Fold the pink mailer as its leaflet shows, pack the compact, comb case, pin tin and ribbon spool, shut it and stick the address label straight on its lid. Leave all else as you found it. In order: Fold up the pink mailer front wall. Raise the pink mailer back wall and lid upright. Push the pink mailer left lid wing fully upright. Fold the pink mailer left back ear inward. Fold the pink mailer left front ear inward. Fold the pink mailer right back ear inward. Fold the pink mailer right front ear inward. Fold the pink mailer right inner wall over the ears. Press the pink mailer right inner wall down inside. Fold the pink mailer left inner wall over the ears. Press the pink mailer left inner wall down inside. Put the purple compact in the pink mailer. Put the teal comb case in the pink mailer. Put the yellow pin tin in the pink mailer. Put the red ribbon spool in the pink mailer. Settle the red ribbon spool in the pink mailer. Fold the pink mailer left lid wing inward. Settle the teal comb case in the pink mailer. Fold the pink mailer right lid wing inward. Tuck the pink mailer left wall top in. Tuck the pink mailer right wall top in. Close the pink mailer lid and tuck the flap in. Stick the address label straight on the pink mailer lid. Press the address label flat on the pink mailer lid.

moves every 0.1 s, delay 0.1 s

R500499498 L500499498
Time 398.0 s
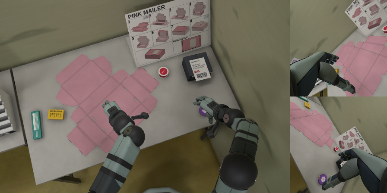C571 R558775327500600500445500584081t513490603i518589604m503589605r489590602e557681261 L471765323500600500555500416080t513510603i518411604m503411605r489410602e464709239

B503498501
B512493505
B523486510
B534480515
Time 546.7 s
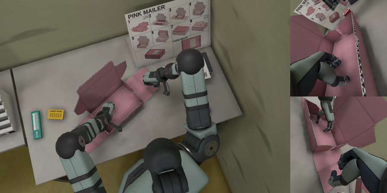C571 R505815372504600495404505527004t513515591i516526570m505536563r491533556e535704348 L458832342500600501486501401045t513489604i517432605m504431605r490431602e440724285

Lt496492500m500502501
Li501500500
R500500501 Lm500502501
R500504507501499500500
R501511516503499500500 Li499500500
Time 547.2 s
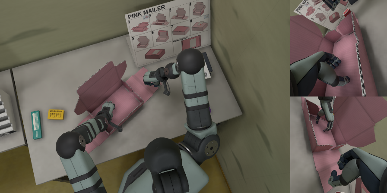C571 R506816374504600496404505527004t513515591i516526570m505536563r491533556e535704349 L458832342500600501486501401044t512489604i518432605m503432605r490431602e440724285

R502515521504499500500
R503515522504498500500
R503514522504498499500
R504514522504499499500
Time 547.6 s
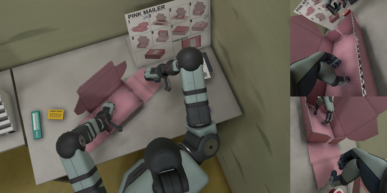C571 R507822383505600501403504525004t513515591i516526570m505536563r491533556e536711354 L458832342500600501486501401045t512489605i517432605m503432605r490431602e440723285

R504514521505499500500
R504514521505499500500
R503510515503499500500
hold
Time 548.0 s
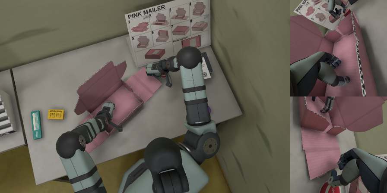C571 R509828392505600507403503523004t513515591i516526570m505536563r491533556e537718358 L458832342500600501486500401045t512489605i517432605m503432605r490431602e440723285

Lt497492499
hold
hold
R503500498499497502500
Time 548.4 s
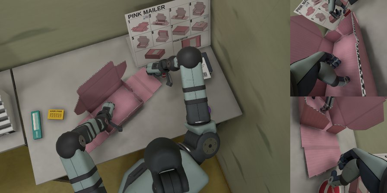C571 R509828392505600507403503523004t513515591i516526570m505536563r491533556e537718358 L458832342500600501486501401045t512489604i517432605m503432605r490431602e440724285

R507500495498493506500
R510500494497491508500
R511501494496490509500
R508503495496492507500
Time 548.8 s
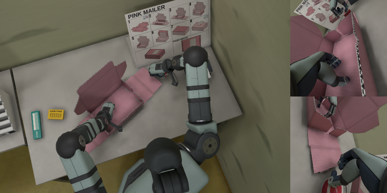C571 R513828389494600503401493511004t513515591i516526570m505536563r491533556e545722361 L458832342500600501486501401045t512489604i517432605m503432605r490431602e440724285

R505506496497494505500 Lt497492500
R502510497499497503500
R501513499
R500514499500500500500
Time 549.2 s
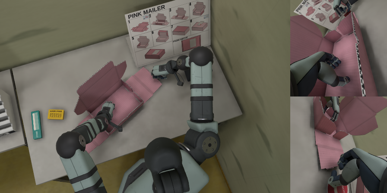C571 R515832388489599501401489506004t513515591i516526570m505536563r491533556e549728363 L458832342500600501486501401045t512489604i517432605m503432605r490431602e440724285

R498513499
R498509499
R499505499
hold
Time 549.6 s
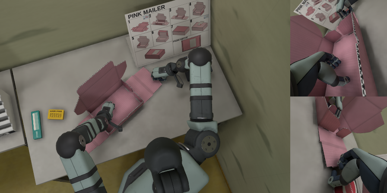C571 R514836388489599501401489506004t513515591i516526570m505536563r491533556e548731364 L458832342500600501486501401045t512489604i517432605m503432605r490431602e440724285

hold
R498499498
R496499497
R495500496 Lm501501500
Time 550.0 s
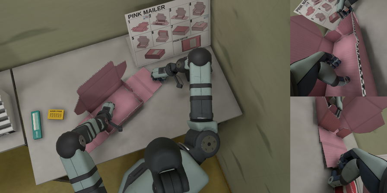C571 R514836387489599501401489506004t513515591i516526570m505536563r491533556e548731364 L458832342500600501486501401045t512489604i517432605m503432605r490431602e440724285

R495500496500500501500
R495500496
R496499496 Lt498493499
R496497497 Lt498493500
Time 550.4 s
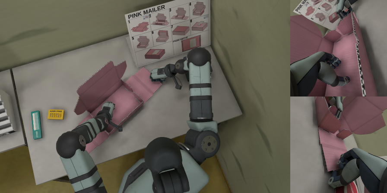C571 R513836386488599501401488506004t512514591i516526570m505536563r491533556e548731364 L458832342500600500486500401044t512489604i517432605m504432605r490431602e440723285

R496495497
R496494497 Li501500501
R495495497
R495495497 Lt499492500m500500501
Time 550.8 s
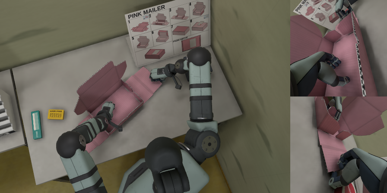C571 R511834385488599501401488506004t512515591i516526570m505536563r491533556e547729364 L458832342500600500486500401044t512489605i517432606m504433605r490431602e440724285

R498495498 Lt499493500i501500500
R500495499
R500495499
R499495499
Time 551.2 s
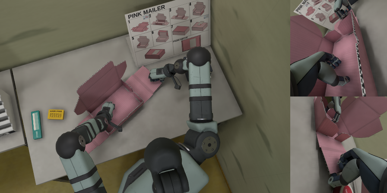C571 R511831385488599501401488506004t513515591i516526570m505536563r491533556e547727363 L458832342500600500486500401044t512489605i518432606m504433605r490431602e440724285

R499495499
R498495499 Lt499494500
R498494498 Lm499499501
R498494498 Lt500494500
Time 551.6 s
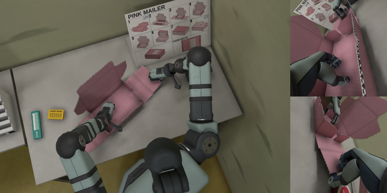C571 R511830384488599501401488506004t513515591i516526570m505536563r491533556e547725362 L458832342500600500485500401044t512489605i518432605m504433605r490431602e440723285

R498495498
R497496498
R497496498
hold
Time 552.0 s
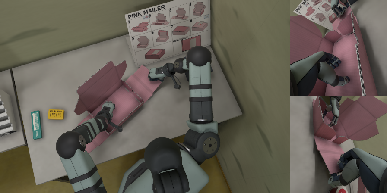C571 R510827383488599501401488506004t513515591i516526570m505536563r491533556e546723361 L458832342500600500485500401044t512489605i518432605m504433605r490431602e440723285

Lm499498500
Lt501495499
hold
hold
R497493499 Lt501495500
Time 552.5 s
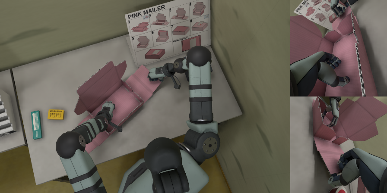C571 R510827383488599501401488506004t513515591i516526570m505536563r491533556e546722361 L458832342500600501485501401044t512489604i518432605m503432605r490431602e439724285

R496487498 Lm500498501
R495485497 Li499500500
R495485496499499499500 Lt501495501
R495486495
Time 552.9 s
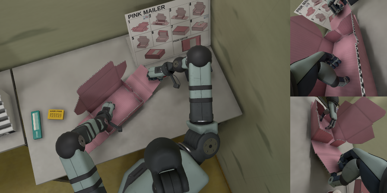C571 R508821382488599500401488506004t513515591i516526570m505536563r491533556e545717359 L458832342500600501485501401044t512489604i518432605m503432605r490431602e439724285

R494488494
R494488494
R494487494
R493488494 Lt502495501
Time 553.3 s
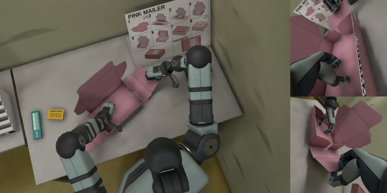C571 R506816380488599500401488505004t513515591i516526570m505536563r491533556e543712356 L458832342500600500485500401044t512489604i518432605m503432605r490431602e440724285

R493490493
R492490493
R491489493 Lm500498501
R491489491 Lt502496500
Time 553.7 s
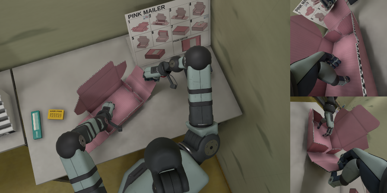C571 R503811377488599500401488505004t513515591i516526570m505536563r491533556e541708353 L458832342500600500485500401044t513489605i517432605m503432605r490431602e440723285

R492490489
R491491489 Lm500497501
R490492491
R493495495 Lt501496500i501500500
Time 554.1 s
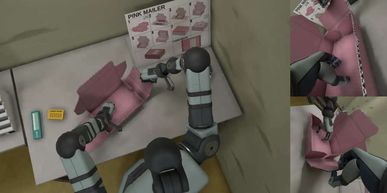C571 R499807373488599500401488505004t513515591i516526570m505536563r491533556e539703349 L458832342500600500485500401044t513489605i517432605m503432605r490431602e440723285

R497498498 Lt501497500
hold
hold
R495499495
R490498491501499500500
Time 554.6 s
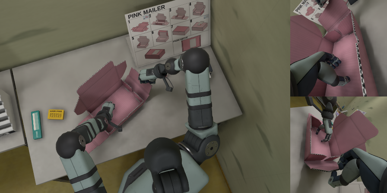C571 R499807372488599500401488505004t513515591i516526570m505536563r491533556e538703349 L458832342500600500485500401044t513489604i518432605m504432605r490431602e440724285

R487497488
R487497488500499500500
R487498488500497500500
R486499488500496500500 Lt501497500
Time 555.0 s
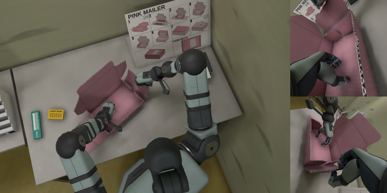C571 R494806368488599500401488503004t513515590i516526570m505536563r491533556e535701346 L458832342500600500485500401044t513489604i518432605m504432605r490431602e440724285

R486499488500496500500
R487499488500496500500 Li499500500
R487500488500496500500
R487502489500496500500 Lm499496501
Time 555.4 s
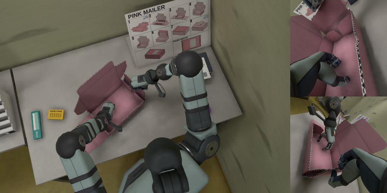C571 R488805363488599500401488497005t513514591i516526570m505537563r491533556e531700344 L458832342500600501485501401044t513489604i518432605m504432605r490431602e440724285

R487503489500495500500i501500500 Lt501498501
R488504489500495500500
R488507490499495500500m500500499 L500512497
R489509491499495500500
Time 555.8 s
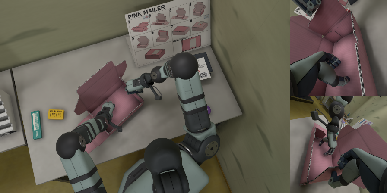C571 R483806358489599499401489490005t512514591i517527570m505537563r491533556e527701343 L458832342500600500485500401044t513489604i517432605m503432605r490431602e440724285

R489510492500495500500
R489510493500496501500i498498499 Li501501501
R493507496500497501500i498497498 Lt502499501
R497503499
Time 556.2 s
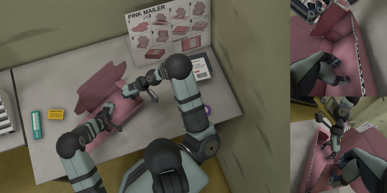C571 R479809354488599498402488483004t513514591i516526570m505537562r491533556e524703344 L458832342500600500485500401044t513489605i517432606m503431605r490431602e440724285

R499501500500500500500i501500500 Lm500498501
Ri501501501 Li500499500
R499501499
R497504497500498500500 Lt501499500
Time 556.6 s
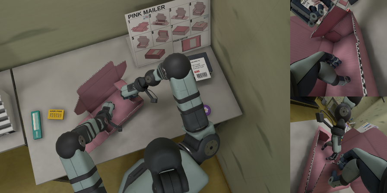C571 R479809354488599498402488483004t513515590i516526570m505537562r491533556e524704344 L458832342500600501485501401045t513489605i518433606m503430606r490431602e440723285

R494507495500496500500 Lm501499501
R493509494500496500500 Li500498499m501500501
R493509494500496500500
R494510495500495500500
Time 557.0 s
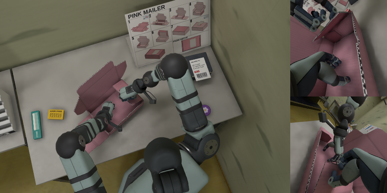C571 R477812352489599497403488477004t513515590i516526570m505537562r491533556e521706345 L458832343500600501485501401046t514490605i518432605m504431606r490431602e440724285

R495511495500495500500 Lt500498500i499500500
R496512496500495500500 Li500501501
R497512497500494500500 Li500501500
R500512499500495500500 Lm500500501
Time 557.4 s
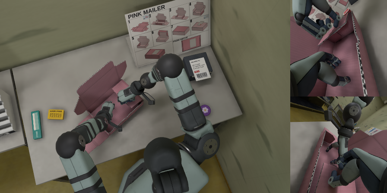C571 R475817350489599496406488469004t513515590i516526570m505537562r491533556e519711347 L458832343500600501486501401046t514490604i518432605m504431606r490431602e440724285

R501511501500496500500 Lt500497500m500501500
R502507501
hold
Lt500497500
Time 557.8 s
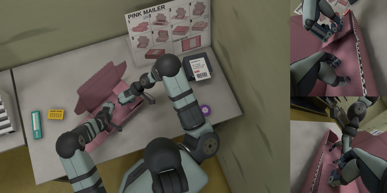C571 R476820350489599496407488466002t514516590i516526570m505537562r491533556e518713349 L458832342500600501485501401046t513490604i518432605m503430605r490431602e440724285

hold
R500500500 Lt499497501
R500491500499497502500 Lm500502501
R501482501499494503500
R504477504499493504500 Lm500503500
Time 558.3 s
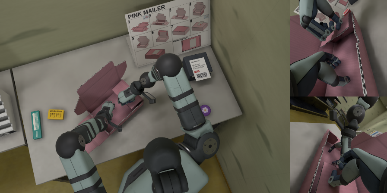C571 R476816350487599495409486462003t513516590i516526570m505537562r491533556e520711348 L458832343500600501485501401046t513490605i518432605m503431605r490431602e440723285

R506477506498492504500
R508478509498491504500
R510479511497491504500
R510482513497491504500
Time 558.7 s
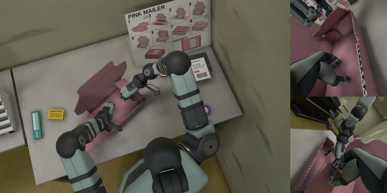C571 R479806354482598490415480452003t513515590i516526570m505537562r491533556e527708349 L458832342500600500485500401045t513490605i518432605m503431605r490431602e440723285

R512485515497492504500
R513486516497492503500
R514487517497492503500
R514493519497492503500 Lm501503501
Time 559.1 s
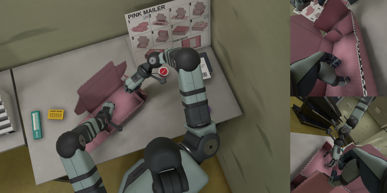C571 R485800361479596483423473442003t513515590i516526570m505537562r491533556e535710353 L458832343500600500485500401045t513490605i518432605m503432605r490431602e440723285

R513499520497492503500 Lt500496500
R513501521497492504500
R513502520497493503500
R508502512
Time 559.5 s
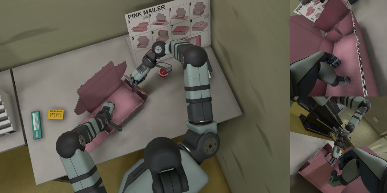C571 R491800369476594477431467435003t513515590i516526570m505537562r491533556e543721360 L458832343500600501486501401045t513490605i518432605m504432605r490431602e440723285

R502500504500499501500
R499499499
Lt500495500
Lt500495500m500502500
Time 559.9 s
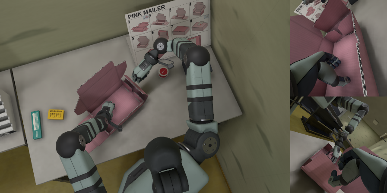C571 R492800370475594476432466435003t513515590i516526570m505537562r491533556e544722361 L458832343500600501486501401045t513490604i518432605m504432605r490431602e440724285

Rt500499503i500503510m500500503r500500501
Rt501492510i501515528m499502517r500499511
Rt502482513i502545535m498520536r499511534 Lt500495500
Rt500479509i501558521m498546537r498537544
Rt499484503m499544523r498551533
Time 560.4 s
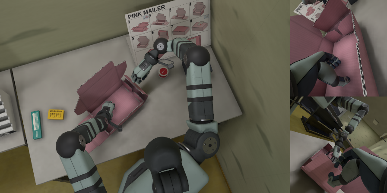C571 R492800370475594476432466435036t515502603i518556606m504546592r491536581e544722361 L458832343500600501485501401045t513490604i518432605m503432605r490431602e440723285

Rt498492500i500521497m500531507r499541512 Lt500494500
Rt499496499i500507498m500515500r500523500
Rr500511498
hold
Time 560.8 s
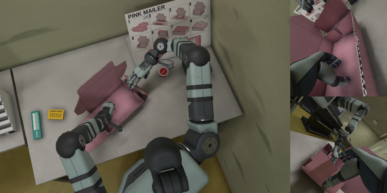C571 R492800370475594476432466435081t513490603i518588604m503588606r489586603e544722361 L458832343500600501485501401045t513490604i518432605m503432605r490431602e440724285

hold
R501505501t500508501i500494501m500497500r500498499
R503510503500499499500t500511501i500490501m500493500r500494500
R504513504t500510501i500488501m500490500r500491500
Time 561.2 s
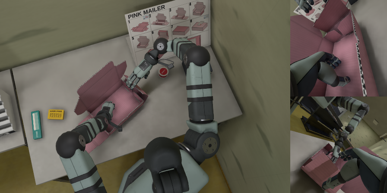C571 R492801371476594476432466435079t513494604i518585605m503588605r489588602e544724362 L458832342500600501485501401045t513490604i518432605m503431605r490431602e440724285

R503514504t500506500i500495500m500490500r500490500 Lt500494501
R500513502t500505500i500495500m500495500r500490500
R497511499m500495500r500496500
R495510495t500505500i500498500m500499500r500497500
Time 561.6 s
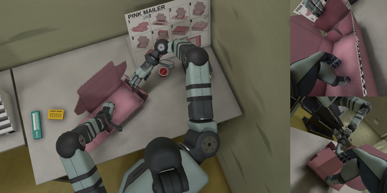C571 R493807372476594476433466434060t513503604i518575605m503577605r489576602e544728363 L458832342500600500485500401045t513489605i518432605m503432605r490431602e440723285

R493509493t500510500i500496500m500497500
R491507491t499500500i500499500
R490506491
R490505490
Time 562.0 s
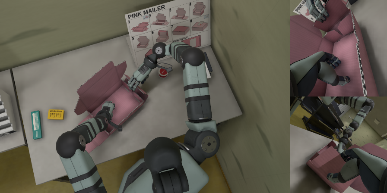C571 R490810369476594476433466434053t513508604i518572605m503574605r489574602e540729363 L458832342500600500485500401044t513489605i518432605m503432605r490431602e440723285

R491504490t500498500i500501500
R491505491
R491507492501500499500 Lt500495499
R490509492
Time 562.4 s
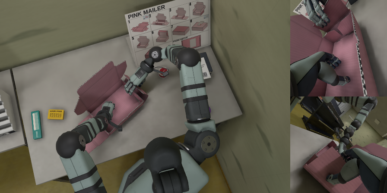C571 R487812366476594476432467434056t512505604i518573605m503574605r489574602e536728362 L458832342500600500485500401044t513489605i518432605m503432605r490431602e440723285

R491510492502500498500
R492511493503500497500
R494511494503500497500
R497509496502500498500t501504501
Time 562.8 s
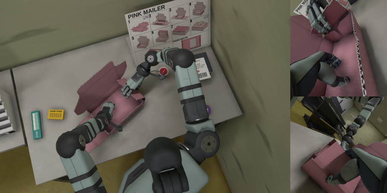C571 R483816363480596480432471433061t512501604i518575605m503574605r489574602e531727361 L458832342500600501485501401045t513490604i518432605m503432605r490431602e440724285

R499505498t501507501i500497501m500499500r500497500
Rt501514501i500494501m500497500r500495500 Lt501494501
Rt501522500i500490500m500496499
Rt502530498i500486499m500494499 Lm501502501
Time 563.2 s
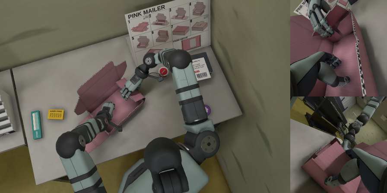C571 R483817362481596481431473433062t512499604i518575605m503572605r489570602e529727360 L458832342500600501485501401045t513490604i518432605m503432605r490431602e440723285

R500501499i500488500
R501495500t501524499i500493500m500499500
R502488501498499501500t501518500i500497501m500502501
R502484503497499502500t501513500i500499501m500503501 Lt500494500
